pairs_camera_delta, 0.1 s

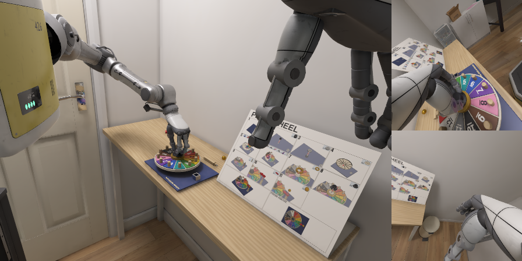R 117 0 229, -5 92 38, 99 -1 17, 104, tips 9 -10 133, 25 112 135, 7 113 135, -11 113 131. L -78 78 963, -5 92 38, -66 -31 68, 18, tips 16 -34 133, 25 -64 133, 6 -72 134, -11 -46 61. Base. Camera 519, 5 -93 -38

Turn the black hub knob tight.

R: position x=+1 y=+0 z=+1 rotation rx=-0.1 ry=-0.1 rz=+0.1 | L: position x=+4 y=+1 z=+4 rotation rx=-0.9 ry=+20.0 rz=+8.7 grip=-18 thumb thumb_x=+3 thumb_y=-27 thumb_z=-10 index index_x=-1 index_y=+7 index_z=-2 middle middle_x=+0 middle_y=+14 middle_z=-5 ring ring_x=+0 ring_y=-1 ring_z=+0 | base forward=+0 left=+0 turn_left=+0.0
